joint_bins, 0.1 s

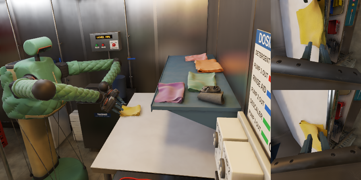R joints 106 35 -122 126 -151 58 9, 735 -26 938, 74 25 -63, -59 -21 -78, 24. L joints 86 49 -99 133 27 -73 -5, 700 104 938, 76 -15 -63, -62 13 -78, 24. Torso joints 631. Base. Camera 1328 -1417 1646, -30 89 -34, 95 29 -8

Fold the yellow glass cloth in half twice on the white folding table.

129 128 127 129 128 128 129 55 128 128 128 129 128 128 128 55 128 128 128 128
